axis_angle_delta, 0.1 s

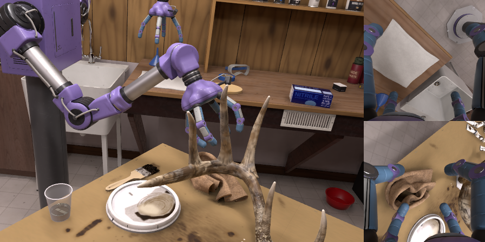R 769 -402 158, 55 -33 -77, -36 -92 14, 110, tips 0 -64 179, 65 0 179, 0 65 179, -65 0 179. L 444 406 298, 0 0 -100, 0 -100 0, 195, tips 0 110 179, 110 0 179, 0 -110 179, -110 0 179. Camera 698 -1289 583, -5 91 -41, 99 10 9

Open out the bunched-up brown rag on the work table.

right position: 2.8 -2.9 -2.4; rotation: -0.78 0.56 -0.28 6.5; gripper: 8.9; thumb: 0.0 1.2 0.0; index: -1.2 0.0 0.0; middle: 0.0 -1.2 0.0; ring: 1.2 0.0 0.0
left position: 0.0 0.0 0.0
